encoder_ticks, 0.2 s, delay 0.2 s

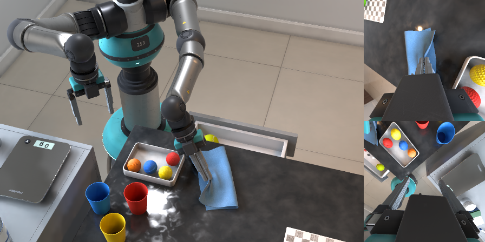R joints 136 46 -117 77 -62 104 -153, 424 -274 970, 0 0 -100, 0 -100 0, 80. L joints 96 -13 -106 32 78 -72 24, 625 -36 782, 50 18 -85, -33 -87 -38, 2. Torso joints 27. Camera 1386 -457 1923, -63 29 -72, 45 89 -3
3594,2567,713,2923,1345,3234,310,80,3135,1898,836,2407,2934,1226,2320,2,27

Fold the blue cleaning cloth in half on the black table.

3594,2568,713,2923,1345,3234,310,80,3135,1896,825,2410,2921,1221,2321,0,27
